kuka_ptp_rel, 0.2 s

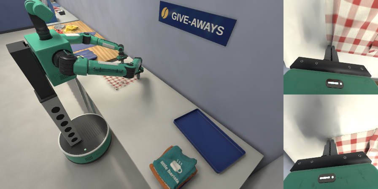R joints 70 25 -93 64 -102 72 -42, 699 -181 14, 1 0 -100, -100 10 -1, 2. L joints 73 17 -99 52 85 -69 -59, 735 156 14, 0 0 -100, -99 10 0, 2. Torso joints 707. Base. Camera -102 -1144 950, 48 55 -69, 75 -66 0

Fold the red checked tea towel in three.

R: PTP_REL {A1 0.44, A2 0.38, A3 0.08, A4 1.07, A5 0.02, A6 0.51, A7 0.61}
R: GRIP(0.0)
L: PTP_REL {A1 0.49, A2 0.56, A3 0.09, A4 1.37, A5 -0.14, A6 -0.45, A7 0.77}
L: GRIP(1.9)
